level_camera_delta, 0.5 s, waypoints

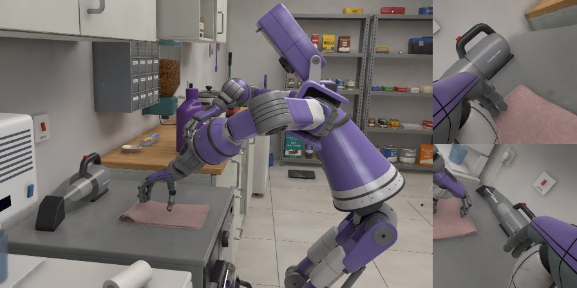R -50 319 1555, -14 99 -7, -89 -16 -43, 84, tips 15 -3 125, 21 96 125, 3 96 126, -12 97 122. L -173 467 1299, -16 98 9, 86 18 -48, 71, tips 15 -4 124, 21 -90 125, 4 -90 125, -12 -91 122. Camera 502, 0 21 98, 100 -2 0

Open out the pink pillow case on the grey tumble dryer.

R500520474499494502501t500500500m500500500r500500500 L500506498500500500501t500500500i500500500m500501500r500500500
